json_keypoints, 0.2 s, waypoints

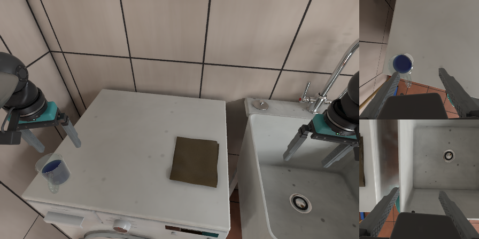R 358 -62 153, 9 0 -100, -7 -100 -1, 80. L 304 564 154, 12 6 -99, 34 -94 -2, 78. Camera 30 215 553, 72 10 -69, 14 -99 1
{"right": {"points": [346.7, -62.0, 272.4, 361.0, -12.3, 153.2, 354.0, -112.0, 152.6]}, "left": {"points": [289.6, 557.0, 272.5, 320.2, 518.6, 152.6, 286.8, 610.4, 154.4]}}

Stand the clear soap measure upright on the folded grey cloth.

{"right": {"points": [346.5, -61.3, 271.9, 361.1, -11.6, 152.7, 354.1, -111.3, 152.2]}, "left": {"points": [267.2, 600.2, 252.5, 304.3, 567.2, 132.8, 258.1, 653.3, 134.6]}}
